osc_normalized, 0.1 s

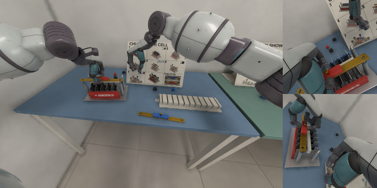R 745 256 162, 0 0 -100, 17 98 0, 20, tips 22 38 153, 30 78 154, 5 78 155. L 602 420 126, 1 -4 -100, -92 -38 1, 8, tips 25 -37 134, 27 -75 135, 9 -56 79. Camera 257 31 418, 71 28 -65, 37 -93 0

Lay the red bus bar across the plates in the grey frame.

[0.000, 0.000, 0.000, 0.000, 0.000, 0.000, 0.67, 0.000, 0.000, 0.000, 0.000, 0.000, 0.000, 0.000, 0.000, 0.000, 0.000, 0.000, -0.006, 0.000, 0.000, 0.000, 1.00, 0.000, 0.000, 0.000, 0.000, 0.000, 0.000, 0.000, 0.000, 0.000]
